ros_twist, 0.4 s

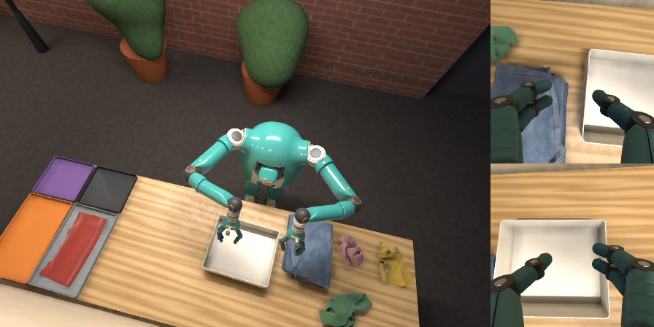R 558 -138 1091, 50 -1 -87, -1 -100 0, 53, tips 0 -35 146, 12 34 147, -12 34 147. L 540 179 1092, 50 0 -87, 0 -100 0, 52, tips 0 35 145, 12 -35 147, -12 -34 146. Base. Camera 872 -60 2483, -48 -6 -87, -21 98 5

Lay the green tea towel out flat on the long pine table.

right_twist: {linear: {x: 0.000, y: 0.000, z: 0.000}, angular: {x: 0.00, y: 0.00, z: 0.00}}
right_gripper: {position: 0.053}
right_thumb: {thumb_x: 0.000, thumb_y: 0.000, thumb_z: 0.000}
right_index: {index_x: 0.000, index_y: 0.000, index_z: 0.000}
right_middle: {middle_x: 0.000, middle_y: 0.000, middle_z: 0.000}
left_twist: {linear: {x: 0.000, y: 0.000, z: 0.000}, angular: {x: 0.00, y: 0.00, z: 0.00}}
left_gripper: {position: 0.052}
left_thumb: {thumb_x: 0.000, thumb_y: 0.000, thumb_z: 0.000}
left_index: {index_x: 0.000, index_y: 0.000, index_z: 0.000}
left_middle: {middle_x: 0.000, middle_y: 0.000, middle_z: 0.000}
cmd_vel: {linear: {x: 0.002, y: 0.179}, angular: {z: 0.006}}
